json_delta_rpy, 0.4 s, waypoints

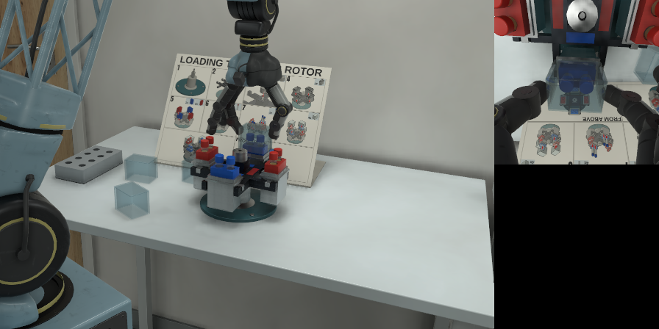R 676 91 159, 9 0 -100, -31 95 -3, 60, tips 0 -44 176, 30 96 176, 0 40 178, -30 95 176. Base. Camera -213 -663 514, 70 61 -36, 67 -74 3

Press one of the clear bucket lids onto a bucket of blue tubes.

{"arm": {"position": {"x": -0.7, "y": 0.4, "z": -1.5}, "rotation": {"roll": 0.0, "pitch": 0.0, "yaw": 0.5}, "grip": 0.30, "thumb": {"thumb_x": 0.0, "thumb_y": 9.2, "thumb_z": -1.1}, "index": {"index_x": 0.0, "index_y": -0.1, "index_z": 0.1}, "middle": {"middle_x": 0.0, "middle_y": -14.1, "middle_z": -2.3}, "ring": {"ring_x": 0.0, "ring_y": 0.2, "ring_z": -0.1}}}
